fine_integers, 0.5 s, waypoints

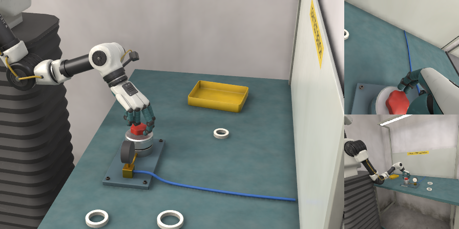R 539 -269 948, 0 1 -100, 90 -44 0, 56, tips 15 11 124, 24 82 125, 6 82 125, -10 40 66, -21 39 60. Base. Camera 925 -1488 1679, -20 86 -48, 97 23 0
53919,-26864,94776,-26556,-16599,-151,5601,1516,1129,12411,2379,8212,12547,580,8248,12550,-986,4006,6597,-2126,3885,5987,0,0,0

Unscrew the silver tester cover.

54107,-26770,94682,-31326,-669,55,5585,1513,1153,12412,2367,8214,12547,579,8295,12560,-990,4003,6550,-2085,3859,5999,2,11,1
